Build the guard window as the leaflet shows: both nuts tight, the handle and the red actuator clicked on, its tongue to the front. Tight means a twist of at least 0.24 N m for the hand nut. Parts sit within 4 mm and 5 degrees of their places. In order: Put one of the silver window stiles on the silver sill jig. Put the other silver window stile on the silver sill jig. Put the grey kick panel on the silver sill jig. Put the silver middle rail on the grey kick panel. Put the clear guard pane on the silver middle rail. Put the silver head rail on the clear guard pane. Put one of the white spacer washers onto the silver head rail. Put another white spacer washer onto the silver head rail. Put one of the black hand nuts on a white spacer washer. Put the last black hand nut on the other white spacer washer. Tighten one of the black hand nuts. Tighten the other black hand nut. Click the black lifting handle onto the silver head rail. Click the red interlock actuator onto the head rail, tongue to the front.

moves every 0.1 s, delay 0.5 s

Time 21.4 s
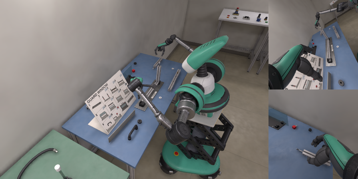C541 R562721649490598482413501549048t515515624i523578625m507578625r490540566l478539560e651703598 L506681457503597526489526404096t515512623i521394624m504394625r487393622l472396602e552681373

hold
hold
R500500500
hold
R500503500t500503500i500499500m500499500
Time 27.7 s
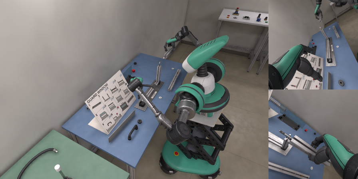C541 R575680588499600500413499549025t515526624i524566625m506566626r490542556l478542551e657688599 L506681458503597526489526404096t515512623i521394624m504394625r487393622l472396602e553680373

B452520478
B462516482
B475510489
hold
hold
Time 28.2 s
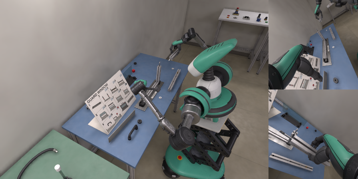C541 R591680574499600500416499554025t515526624i524566625m506566626r490542556l478542551e675688578 L515680447504597526484526405096t515512623i521394624m504394625r487393622l472396602e557680358

hold
hold
hold
hold
hold
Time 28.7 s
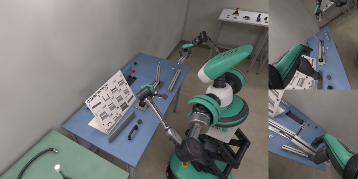C541 R603679562499600501418499557025t515526624i524566625m506566626r490542556l478542551e685688566 L522680439505596526480526406096t515512623i521394624m504394625r487393622l472396602e559680351

hold
R493499496497500502500
R485499489493499505500
R472499479488499509500
R461500473483499512500
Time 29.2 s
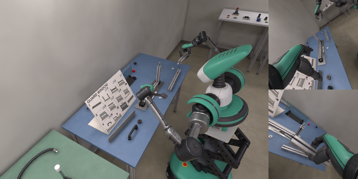C541 R603680563499600501418499557025t515526624i524566625m506566626r490542556l478542551e685688566 L521680439505597526480526406096t515512623i521394624m504394625r487393622l472396602e559680351

R452501468479499514500
R449503466478498515500t501517496i498491498m500490496r500501500
R449504464477498515500
R449505464477498515500e476522497
R449506464477499515500
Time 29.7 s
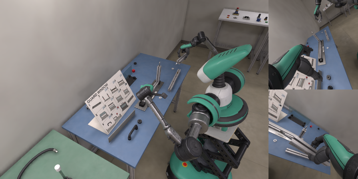C541 R595680557491599489418499557025t515526624i524566625m506566626r490542556l478542551e678690567 L521680440505597525480526406096t515512623i521394624m504394625r487393622l472396602e559680351

R449508464477499515500
R449510464477499515500
R449513465477499515500
R449516464477499515500
R449519464477499515500
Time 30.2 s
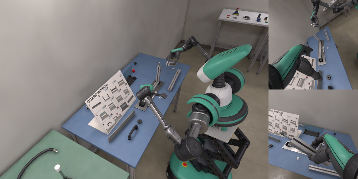C541 R568681538469582452416500554025t515526624i523566625m507566625r490543556l478542551e664700566 L521681440505597525480526406096t515512623i521394624m504394625r487393622l472396602e559680351

R450523464477499514500
R452529466478499513500e477539468
R456536468480500512500e481538466
R461543472482500511500
R469550477486500509500
